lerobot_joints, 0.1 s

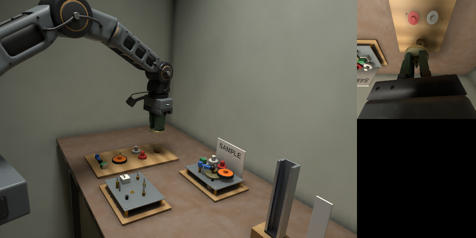R joints 1 53 69 0 59 4, 637 -6 120, 0 0 -100, 7 100 0, 15. Torso joints 528. Base. Camera 22 -636 422, 72 62 -30, 67 -74 6
{"j1.pos": 0.6, "j2.pos": 52.8, "j3.pos": 68.5, "j4.pos": 0.0, "j5.pos": 58.6, "j6.pos": 3.5, "grip.pos": 16, "t1.pos": 527.6, "forward.pos": 0.0, "left.pos": 0.0, "turn_left.pos": 0.0}

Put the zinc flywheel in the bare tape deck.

{"j1.pos": 2.5, "j2.pos": 47.2, "j3.pos": 77.8, "j4.pos": 0.0, "j5.pos": 54.9, "j6.pos": 7.4, "grip.pos": 10, "t1.pos": 527.7, "forward.pos": 0.1, "left.pos": 0.0, "turn_left.pos": 0.0}
